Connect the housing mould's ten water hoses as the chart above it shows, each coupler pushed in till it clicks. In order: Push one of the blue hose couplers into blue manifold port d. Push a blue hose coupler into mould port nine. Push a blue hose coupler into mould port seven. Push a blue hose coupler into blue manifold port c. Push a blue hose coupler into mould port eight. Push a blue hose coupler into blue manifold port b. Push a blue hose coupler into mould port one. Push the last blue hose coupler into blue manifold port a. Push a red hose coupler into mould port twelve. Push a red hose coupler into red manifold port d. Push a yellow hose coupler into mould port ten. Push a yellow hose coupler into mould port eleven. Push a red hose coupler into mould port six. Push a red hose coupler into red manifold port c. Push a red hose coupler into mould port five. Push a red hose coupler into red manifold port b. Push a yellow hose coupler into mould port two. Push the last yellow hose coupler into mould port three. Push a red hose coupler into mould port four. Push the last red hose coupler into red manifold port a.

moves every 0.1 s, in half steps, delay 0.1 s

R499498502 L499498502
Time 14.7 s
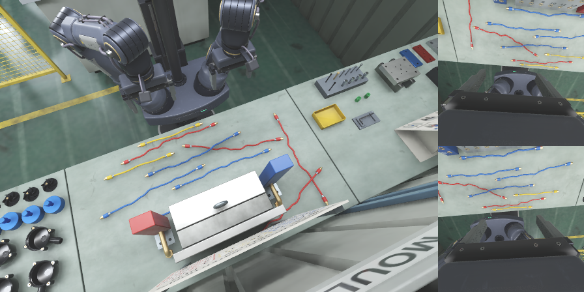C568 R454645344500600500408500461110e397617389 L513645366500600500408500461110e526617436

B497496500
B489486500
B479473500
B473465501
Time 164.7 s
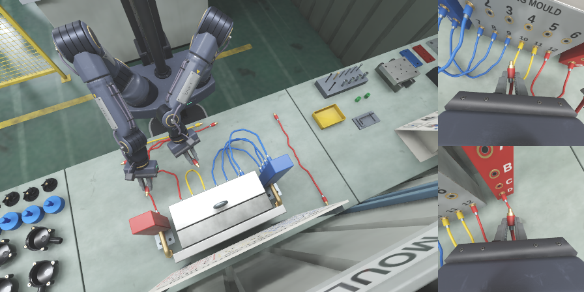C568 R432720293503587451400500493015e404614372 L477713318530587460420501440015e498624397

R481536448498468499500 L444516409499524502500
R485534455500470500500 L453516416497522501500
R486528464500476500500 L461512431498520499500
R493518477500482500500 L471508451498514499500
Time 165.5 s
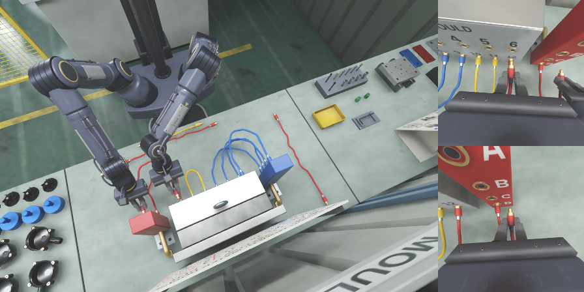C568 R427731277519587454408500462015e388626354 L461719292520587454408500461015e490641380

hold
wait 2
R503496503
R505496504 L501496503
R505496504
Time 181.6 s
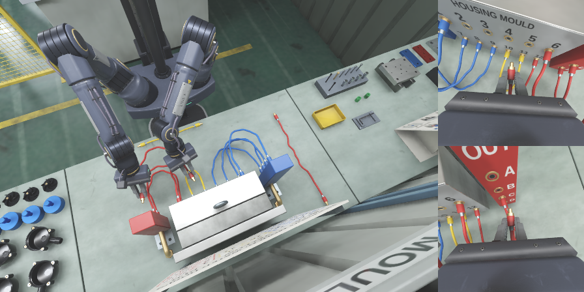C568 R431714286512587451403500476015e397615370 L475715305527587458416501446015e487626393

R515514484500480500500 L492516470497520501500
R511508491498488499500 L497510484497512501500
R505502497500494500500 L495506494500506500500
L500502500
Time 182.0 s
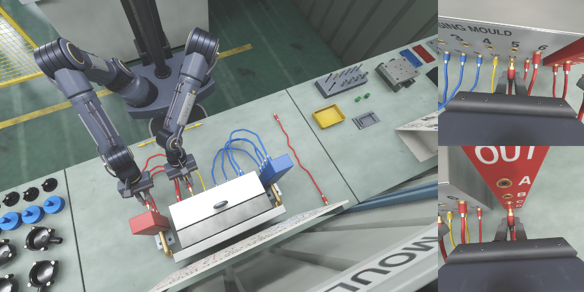C568 R435717281519587454407500462015e394619363 L473719297520587454408500460015e489631388

hold
hold
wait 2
R501500504 L501496504
hold
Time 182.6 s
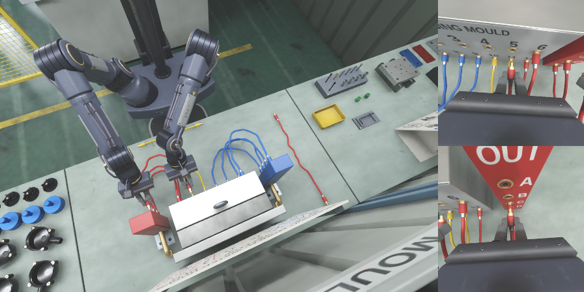C568 R435717281519587454408500461015e394619363 L473719297520587454408500461015e489631388

hold
hold
R506496494 L506498494
R511494485 L510498482
R516496476 L515500473
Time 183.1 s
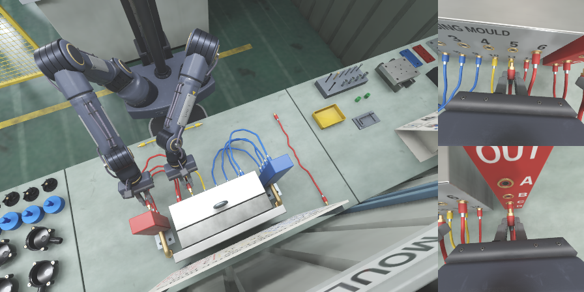C568 R436717280519587454408500461015e394619362 L474719297520587454408500461015e490631388

R515496471 L514500469
R514496475 L513498473
R511496478 L511496478e511520485
R510498482 L512498481
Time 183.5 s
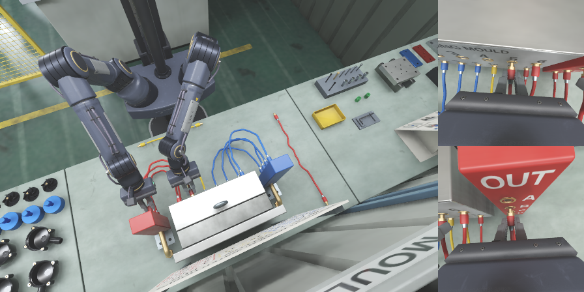C568 R439717274519587454408500461015e396622359 L476719290519587455408500461015e491635384

R511496478 L513498477
R512496476 L512498476
R512496476 L512498474
R511496478
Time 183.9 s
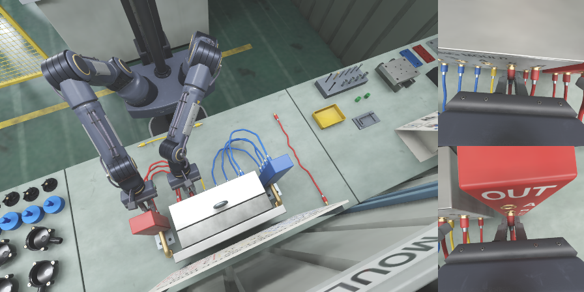C568 R439717273518588456408500461015e397624356 L477719289519588456408501461015e492639382

R509496484
hold
L510498482
R509496484 L509498484
R507496490 L507498490
R504496495 L506498495
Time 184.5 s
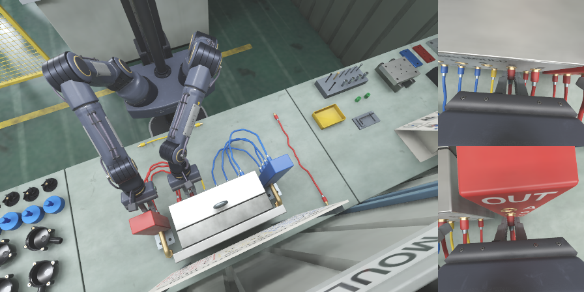C568 R439717272518588456408500461015e398624356 L477719288519588456408501461015e492639381

R501496503495500496500 L501498503
R500496506 L500498506
R500496508 L500498508
L500498506498500499500
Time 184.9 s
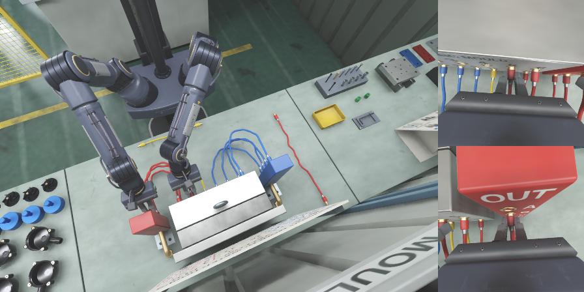C568 R439717272519587454408500461015e397623357 L477719288519587455408500461015e492637382

hold
hold
R500494508500500500511 L500498506500500500511
hold
hold
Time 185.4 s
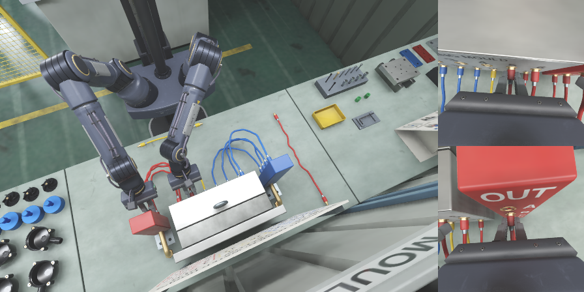C568 R439717272520586454408500462015e397623357 L477719288519587454408500461015e492637383

R500494508
hold
hold
R499498502 L501496504
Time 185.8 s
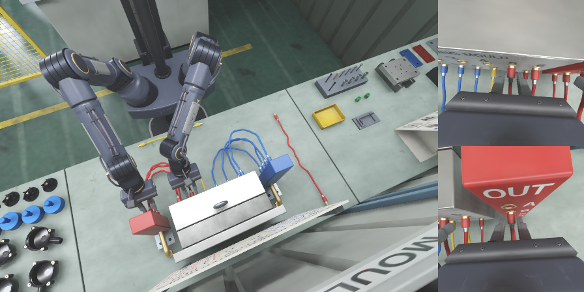C568 R439716273520586454408500461026e396623358 L477719289519587454408500461026e492637383

R498490508 L500488508
R495478515500502500500 L497480518
R490466524499508502500 L497476530
R487462536501516503503 L499476544500500500503
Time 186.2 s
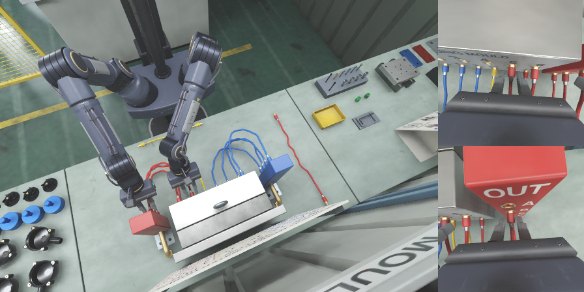C568 R439715274520587454408501462026e396621359 L477717290519587454408500461026e492635385

R483458547501524503500 L501480557501500503500
R477464554501532503504 L502486568501500503504
R473472559501536503500 L506494575501500503500
R472484564502538501500 L505498577503500503500
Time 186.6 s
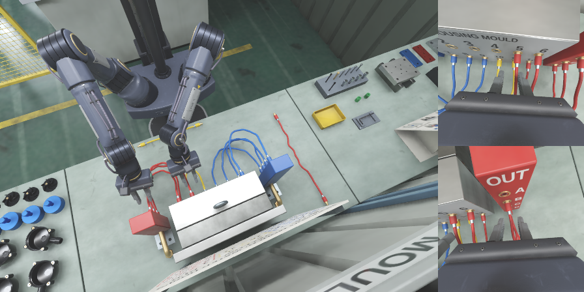C568 R435707283511587452403500477030e397615370 L477713301518587454408499461030e494627392

R473492567504538501500 L505500577
R472498569503540503500 L505502577502494501500
R473502567503538503500 L506504575501488503500e507476540
R472506569502538501500 L503506576503482503500
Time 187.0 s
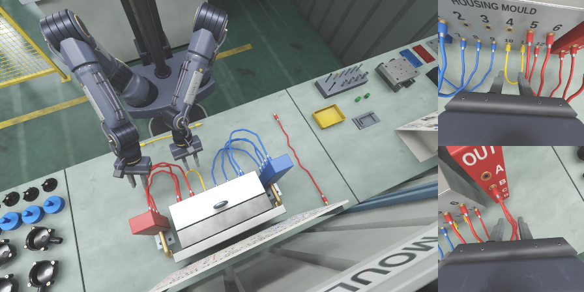C568 R429705296497588453400499505030e399610381 L478714317518588456408498460030e495619402

R472510569502540501500 L503506576503474503500
R474516569504540501500 L502508576501468503500
R475520568504540501500 L504512575501464503500
R477522566504538501500 L503514572501462503500
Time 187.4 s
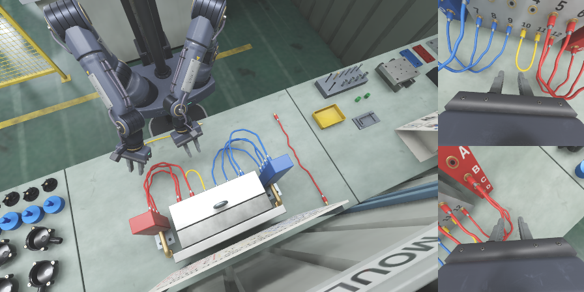C568 R423708310483589457405498533030e400608388 L478715332523589460417497445030e494615410

R477524566504540501500 L502516574503462503500
R479528567504540501500 L500520573501462503500
R480530565503538499500 L501522571501462503500
R480534565504538499500 L499526571501460503500
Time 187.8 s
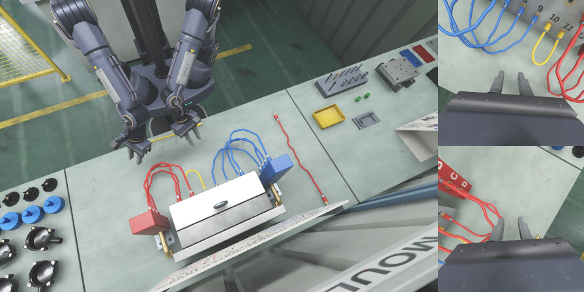C568 R419713323472590466418497558030e404607392 L479719347531590468435496425030e490612415

R483536562504538499500 L498526568501462503500
R485540560503538499500 L498532566501462503500
R485544560503540499500 L496534566499460502500
R487546557503538499500 L495536563499462502500
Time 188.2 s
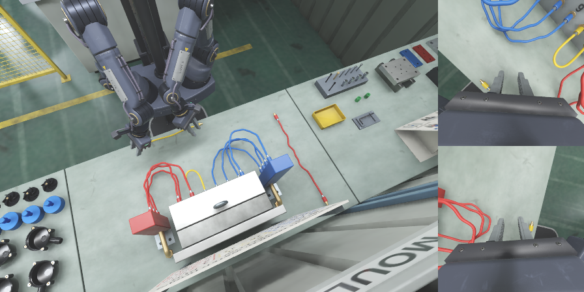C568 R415721336465591477437496578030e410608394 L478725361537590478458495409030e485612416

R487548555503538499500 L495538563499462504500
R490550553503540497500 L496542560499462504500
R491552550503538497500 L495544557499462504500
R492552546503536499500 L494542553499464502500
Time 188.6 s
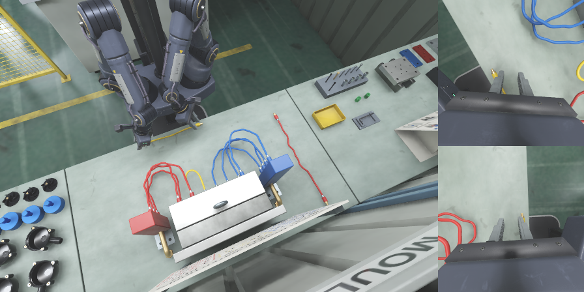C568 R412731347461591489462495592030e420611392 L478733374540591488485493401030e478613414

R494546540503532499500 L495538544499468502500
R496536532503526499500 L495532536499474502500
R498524520501516498500 L497522524499482502500e473510492
R499512510501508498500 L498510514e480504498
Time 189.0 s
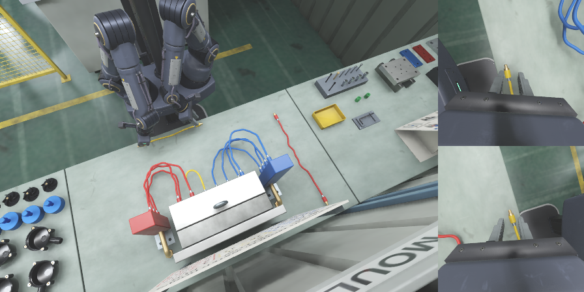C568 R411741355460592500484493598030e429616388 L477741383540592497509493401030e471616410

R498504506501504498500 Le490502499
L499500502
L500500500500500500500
hold
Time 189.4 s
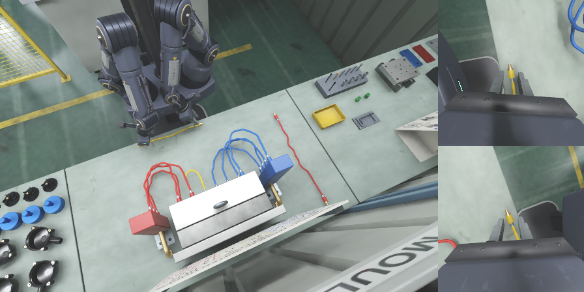C568 R411743357461592502488493599030e430617386 L476743385540592498512493401030e468616410

L499498502
R499502502 L499500502
R499514502 L498512499e482508497
R499526502500498500500 L499526497502502501500e461518490
R497538501 L499538497e448526484
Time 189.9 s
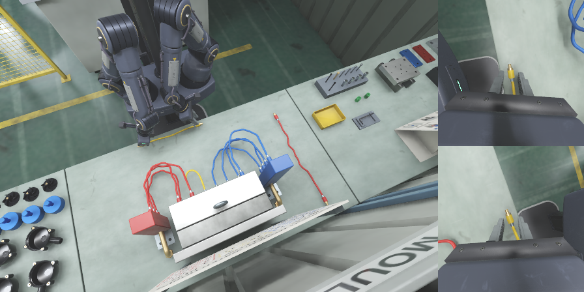C568 R411744357461592502488493599030e431618385 L476744384540592498512493401030e467617410

R499544502500498500500 L499542496499502502500e444532478
R499536502 L499536497e455528484
R499524502 L501524498e468520490
L500512500e485512495
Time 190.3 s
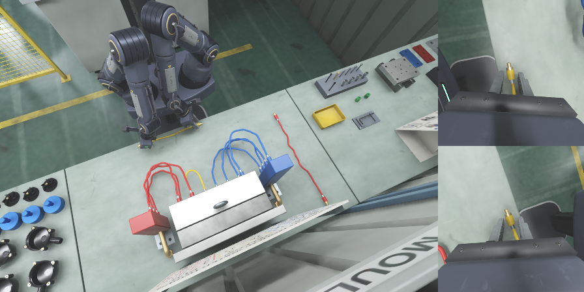C568 R410752357460592501487493599030e437624380 L476752383539592498511494401030e456623406

R501502503 Le495504496
hold
R501502503500500500470 L499500502500502500470
hold
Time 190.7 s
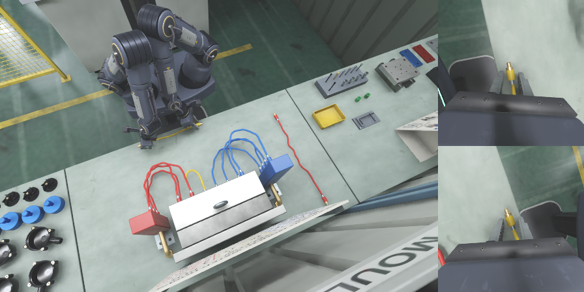C568 R410753357460592501487493599030e439625379 L476753383539592498511494401030e454624406

hold
hold
hold
R499500504
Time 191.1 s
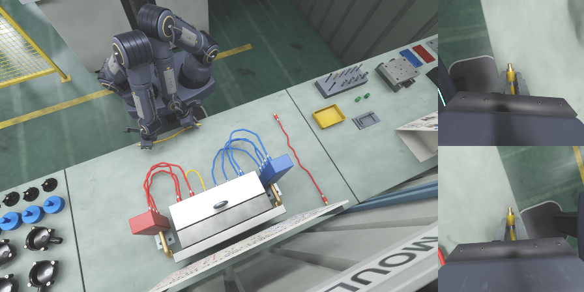C568 R411753356460592501487494599015e439625379 L476753383539592498510494401016e454624406

hold
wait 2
R501494503 L499494502
R503486503 L497486501
R508470500500496500500 L497474497500504500500
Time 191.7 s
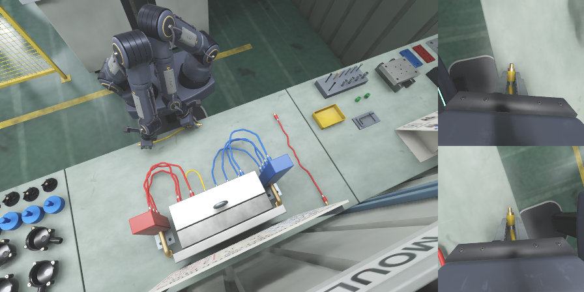C568 R411753357460592501487493599015e438625379 L476753383539592498510494401015e454624406

R511456499500490500500e465466531 L497464491500510500500
R516444495498482499500e456460541 L502458480500518500500
R520438489498474499500 L507454471500524500500
R524434482498468499500 L516454463500532500500
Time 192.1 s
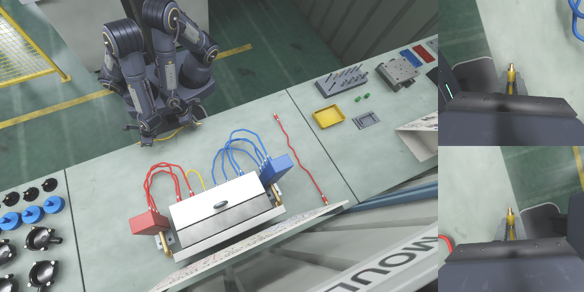C568 R413745356461592498480493598015e432618385 L476747381539592496503494400015e459619410

R528438477500464500500 L519458458500536500500
R534442471498462499500 L522462455500538500500
R540448466498460499500 L523464453500538500500
R543454463498460499500 L524468451500540500500
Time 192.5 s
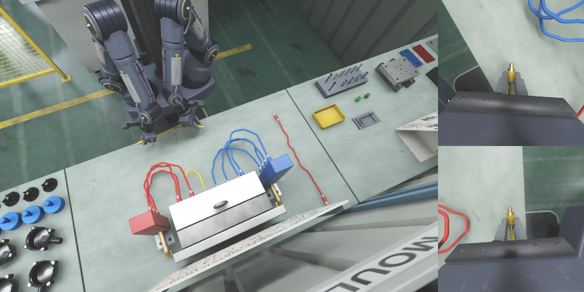C568 R418732351463592488456494590015e421611394 L480738373537592487479495402015e469614414

R548458460498460499500 L526468449500540500500
R549464457498462499500 L527470452500540500500
R552468455498462499500 L526472451500538500500
R552472455499462497500 L526476449500538500500
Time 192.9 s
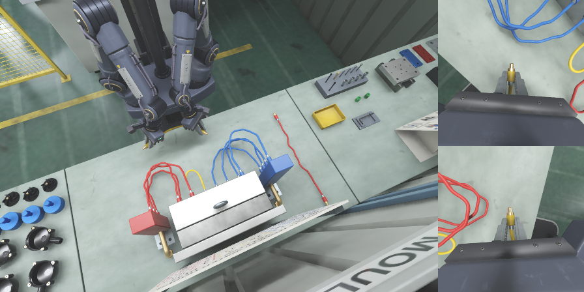C568 R428724343468592477433495574015e416609395 L486732362532592478452495412015e480612416

R552474453499460497500 L527478448501538498500
R552478453499462497500 L526480449501538498500
R554480454499462497500 L527482448501540498500
R555482452499460497500 L529484448500540500500
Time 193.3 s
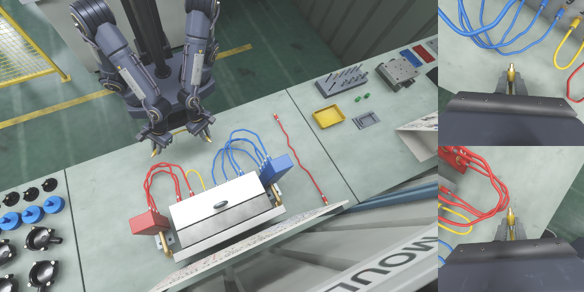C568 R439719333477592469415496552015e415609392 L491727351526592471430497428015e490612415

R555484452499460497500 L527484446500538500500
R555486452499460497500 L527486446501534498500
R555488452499462497500 L527486448501530498500
R554488454499462497500 L527488448501524498500
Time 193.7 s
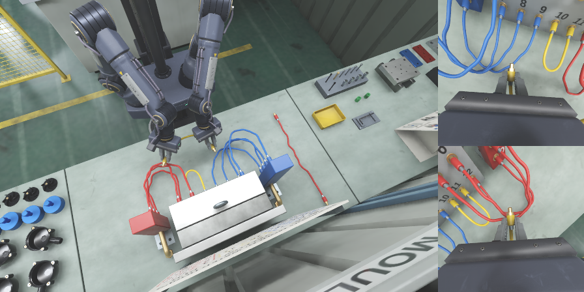C568 R450716322488592463404498526015e415611387 L497724340517592466414497450015e501614413

R554490454499462497500 L527488448500516500500
R555490452499460497500 L527488446
R552490453501460498500 L529488448499502497500
R554490454501462498500 L527488448
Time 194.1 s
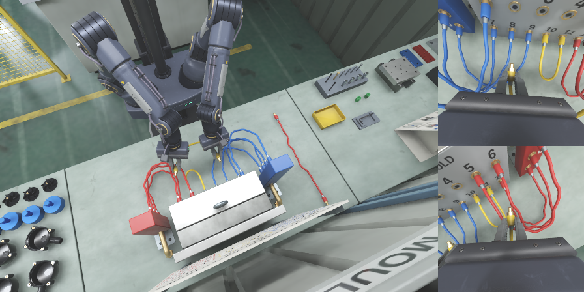C568 R462714312500592461400499498015e416614379 L503722328513592464408498460015e508618409

R552490455499462497500 L526490449
R548492460499466497500 L522490455501502498500
R540492466501470498500 L518492462
R529492475501478498500 L513492473
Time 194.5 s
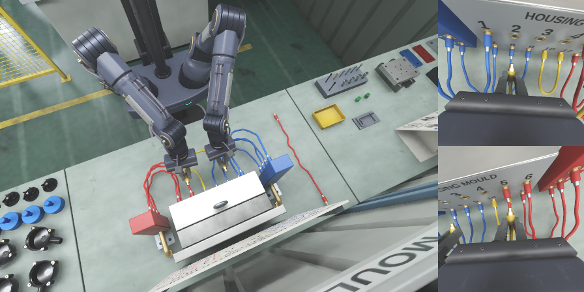C568 R473712303511592462404500472015e417618371 L509720317514592464408499461015e510622403

R517494484500486500500 L510494482e512514489
R508496494498494499500
hold
hold
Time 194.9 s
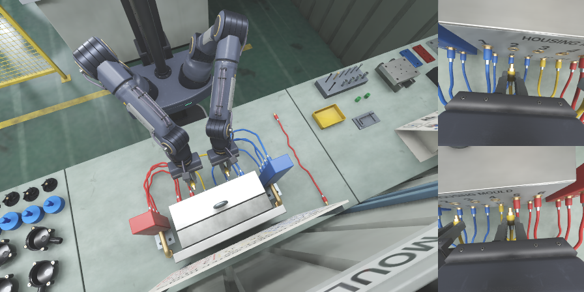C568 R478711299515592464408500461015e417621366 L511719313515592464408500461015e512625401

hold
R499498502
hold
L497500501
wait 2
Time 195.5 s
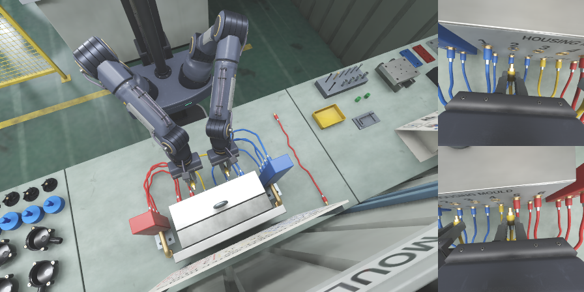C568 R477711299515592464408500462015e417621366 L511719313515592464408500461015e511625401

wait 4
L503496490
L508496480
L511496470
L512496468
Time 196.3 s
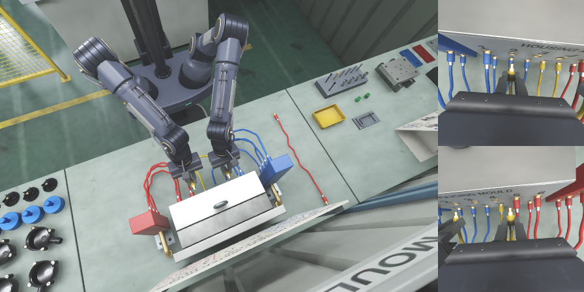C568 R477711299515592464408500462015e417621366 L512719310515592464408500461015e512626399

L511496472
L511498478
L508498481
L509496478
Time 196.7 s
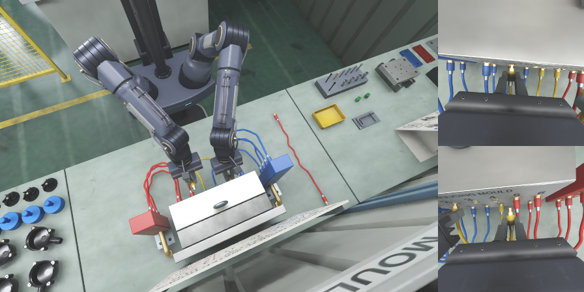C568 R477711299515592464408500462015e417621366 L514719305514593465408500461015e513630396

L509496478
L510498476
L508498481494500498500
hold
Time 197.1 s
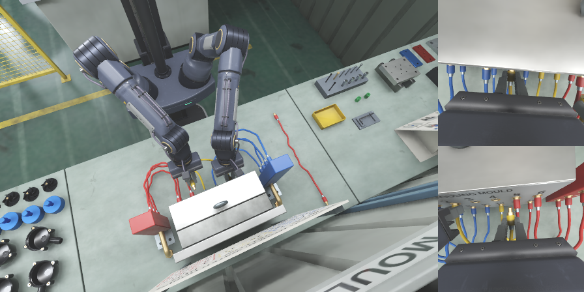C568 R477711299515592463408500462015e417621366 L515719303514593467408500461015e513632394

hold
L502496494
L498496506
L496496507
R499496504500498500500
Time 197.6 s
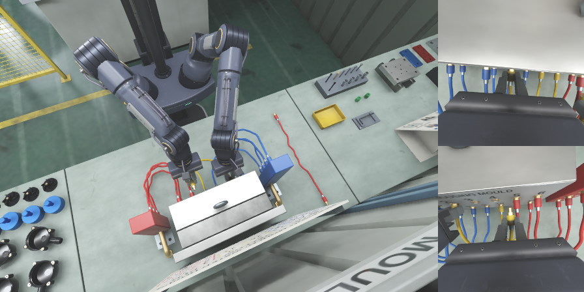C568 R478711298515592464408500462015e417621366 L515719303515593465408500461015e513631394

L496496505
hold
L496496505500500500511
hold
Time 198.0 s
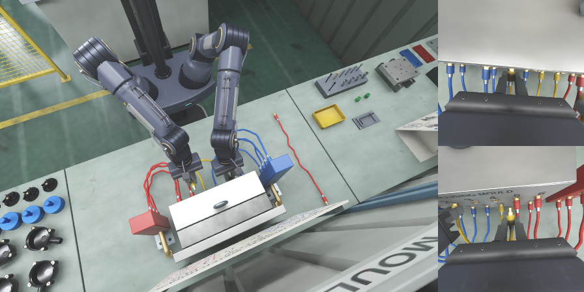C568 R478711298515592464408500461015e417621366 L515719303515592464408500461015e512630395

hold
hold
hold
L499494504
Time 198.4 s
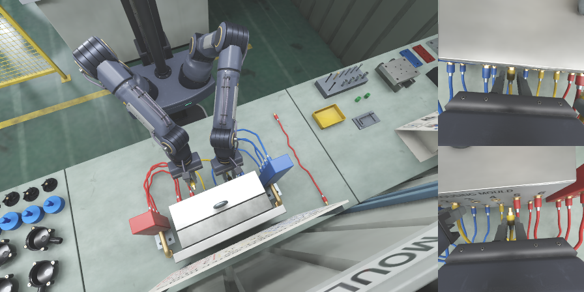C568 R477711299515592464408500461015e417621366 L514719304515592464408500461026e512630395

L500486508
R505494506 L505474518498500499500
R512492508 L514464528496500499500
R525494514 L530458537494500498500
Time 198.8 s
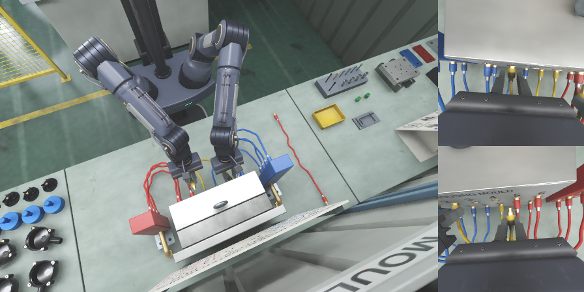C568 R478711299515592464408500461015e417621366 L515716305515592464408500461026e513628397

R540500521 L545460545495500496500
R555510525 L555466551493500496500
R564520528 L560472550491500495500
R564530528 L553480546490500497500
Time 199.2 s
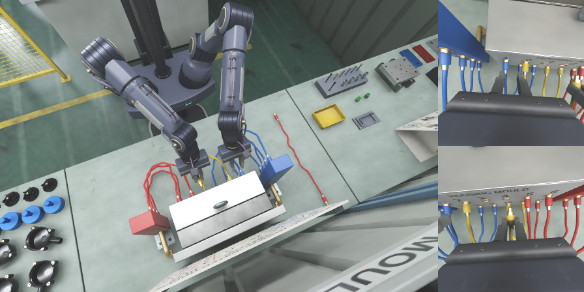C568 R485711302515592464408500461015e422622367 L523709314517590460408500461026e516622408

R555532525 L541486538492500498500
R538526518 L526490525495500496500
R525518514501500498500 L514494515497500497500
L502496507
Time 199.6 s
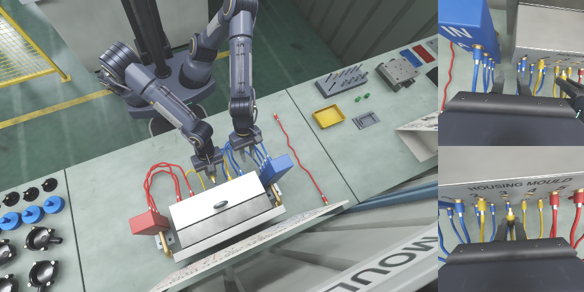C568 R497718307515592464408500461015e432627368 L532705321519587455408500461026e519618418

R501500503
L497498501
hold
hold
hold
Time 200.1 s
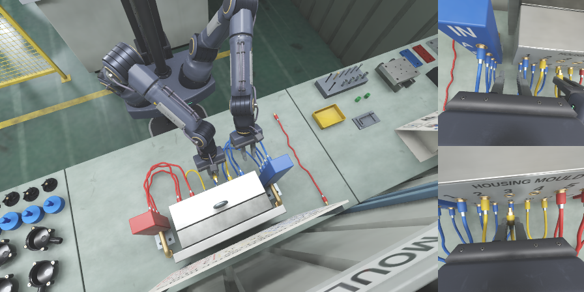C568 R499719308516592464408500461015e433627368 L533705322519587454408500461026e519618419

hold
R498498499
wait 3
R502498494
R505498485
